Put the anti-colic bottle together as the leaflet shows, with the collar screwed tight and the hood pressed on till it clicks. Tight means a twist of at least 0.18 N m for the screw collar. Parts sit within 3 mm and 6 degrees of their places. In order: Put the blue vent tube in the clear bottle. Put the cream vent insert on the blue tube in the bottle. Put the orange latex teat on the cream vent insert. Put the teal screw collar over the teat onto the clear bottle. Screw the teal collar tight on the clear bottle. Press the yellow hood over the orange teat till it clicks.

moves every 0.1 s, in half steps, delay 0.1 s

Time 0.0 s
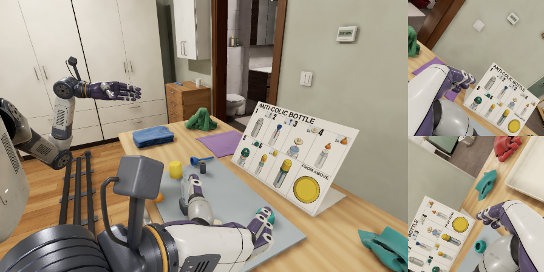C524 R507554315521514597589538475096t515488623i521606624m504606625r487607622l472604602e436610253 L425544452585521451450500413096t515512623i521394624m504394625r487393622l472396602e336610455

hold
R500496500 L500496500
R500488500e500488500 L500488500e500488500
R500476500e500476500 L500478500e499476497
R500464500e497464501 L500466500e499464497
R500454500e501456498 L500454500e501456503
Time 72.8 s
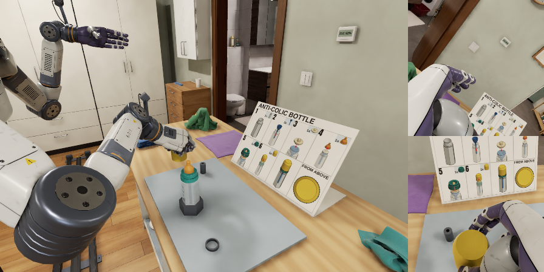C524 R477580412499581559600500502047t515513625i524575625m507575625r490540560l479539554e453549300 L413495475585521451450500413096t515512623i521394624m504394625r487393622l472396602e324561478

R540426382511510500500m499484495r500501497l500501498e493438380
R536450394508510501500e484444394
R527484420506508500500e479460420
R517516453t503533492r499501499l500501499
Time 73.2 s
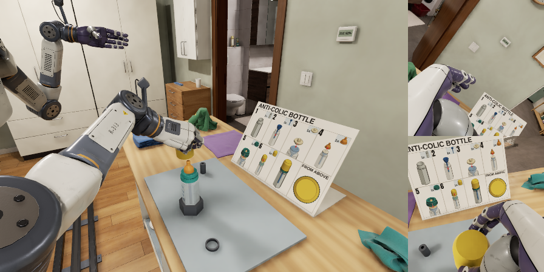C524 R484569392503577564600500495047t515513625i524575625m506575625r490541557l479540552e450538280 L413495474585521451450500413096t515512623i521394624m504394625r487393622l472396602e324561478

R508544480
R502556494
R501550498r500501499l500501499
R500528500
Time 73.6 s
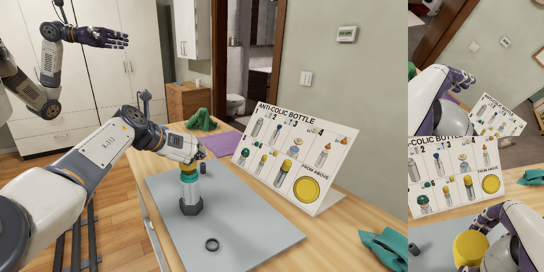C524 R485578389503577564600500495047t515513625i524575625m506575625r490542557l478541551e447540277 L413495475585521451450500413096t515512623i521394624m504394625r487393622l472396602e324561478

hold
hold
hold
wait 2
R501502498502500501500
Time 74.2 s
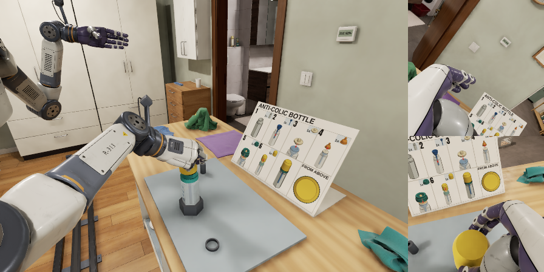C524 R485579389503577564600500495047t515513625i524575625m506575625r490542556l478542551e447541277 L413495475585521451450500413096t515512623i521394624m504394625r487393622l472396602e324561478

R503506497
R503510497501500503500
R502510501
R500508504
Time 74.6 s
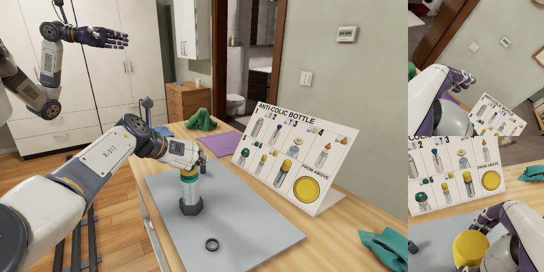C524 R485581389502576565600501495047t515513625i524575625m506575625r490542556l478542551e447541277 L413495475585521451450500413096t515512623i521394624m504394625r487393622l472396602e324561478

R501506509
R499504513491500501500
R499504513483500499500
R500506511478500500500
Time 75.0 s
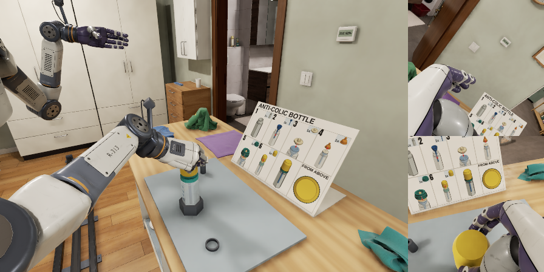C524 R485582391502580560600501495047t515513625i524575625m506575625r490542556l478542551e448542280 L413495475585521451450500413096t515512623i521394624m504394625r487393622l472396602e324561478

R501510507478500502500
R501512503
R500512500
R501512498498500499500
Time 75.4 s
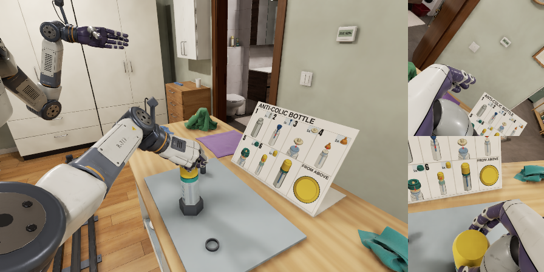C524 R485584391502585552600501495047t515513625i524575625m506575625r490542556l478542551e450543284 L413495475585521451450500413096t515512623i521394624m504394625r487393622l472396602e324561478

R499512497
R498512499
R500510500
hold
Ri497482496m500485496r500501500
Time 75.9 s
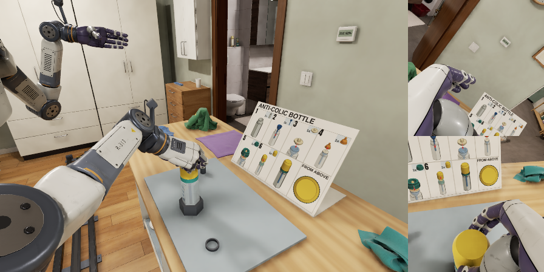C524 R485585391502585552600500495047t516513625i524575625m507575625r490543556l478542551e450543284 L413495475585521451450500413096t515512623i521394624m504394625r487393622l472396602e324561478

hold
R500508500t501517498i498491499m500492499
R500506500499502502500t499500500i501500500m499500500r500499500
R500502500t500498500i501502500m500502500
R500500500t500496500i501504500m500504500e504494500
R500490500t500492500i500510500m500510500r500499502l500499501
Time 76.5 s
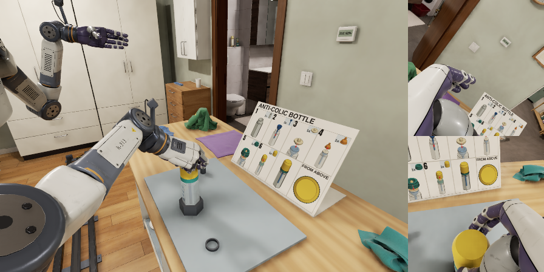C524 R485585391502585552600501494052t516510625i525578625m506578625r490542556l478542551e450543284 L413495475585521451450500413096t515512623i521394624m504394625r487393622l472396602e324561478

R500474500500498500500t500485499i499518500m500518500l501497503
R496450494t499489500i499514500m500514500r500499506l501498505
R490428483t499495500r500499504
R483414467l500500502
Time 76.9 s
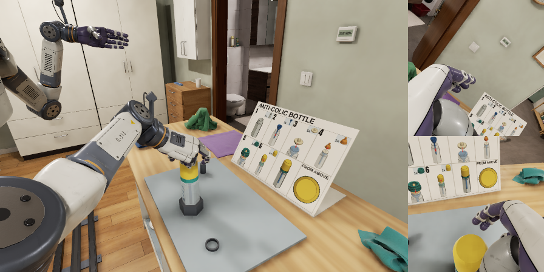C524 R484574389502585552600501495081t515498625i524594625m507594625r490541562l479539556e452539283 L413495475585521451450500413096t515512623i521394624m504394625r487393622l472396602e324561478

R474414452r500500502l500500502e499448454
R467422439500500500500t500501500r500500502e490442440
R462436430e479440431
R463454433r500500502l500500502e472446432
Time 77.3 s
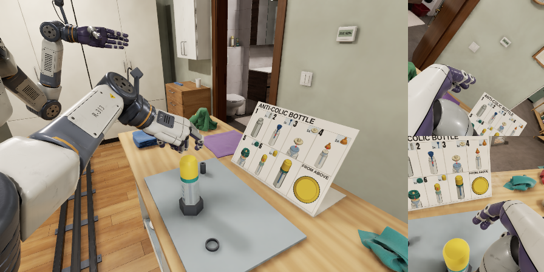C524 R479561379502585552600501495080t515499625i524594625m507594625r490540563l479539557e450529272 L413495475585521451450500413096t515512623i521394624m504394625r487393622l472396602e324561478

R471470449r500500502
R483484469r500500502
R493494486l501500501
hold
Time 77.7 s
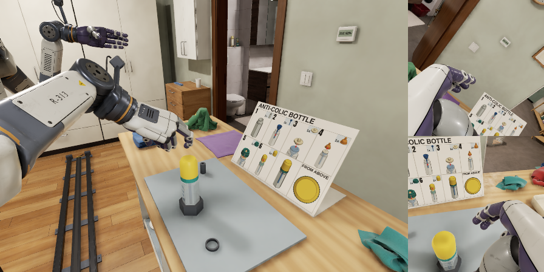C524 R474557371502585552600501495080t515499625i524594625m507594625r490540566l479539559e446523264 L413495475585521451450500413096t515512623i521394624m504394625r487393622l472396602e324561478

hold
hold
hold
hold
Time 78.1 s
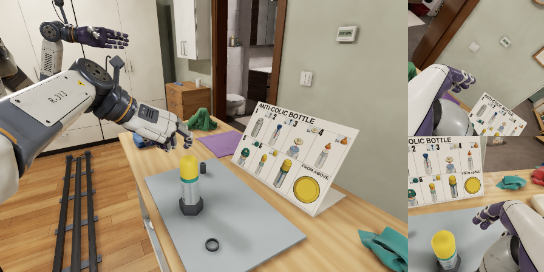C524 R474557371502585552600501495080t515499625i524594625m507594625r490540566l479539559e446523264 L413495475585521451450500413096t515512623i521394624m504394625r487393622l472396602e324561478

hold
hold
hold
hold
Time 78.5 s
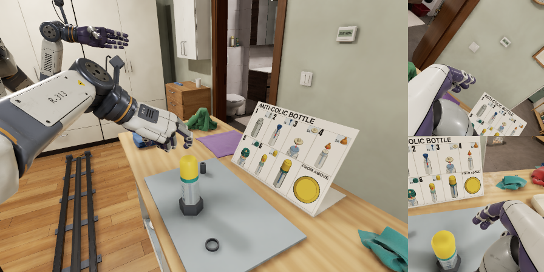C524 R474557372502585552600501495080t515499625i524594625m507594625r490540566l479539559e446523264 L413495475585521451450500413096t515512623i521394624m504394625r487393622l472396602e324561478

done
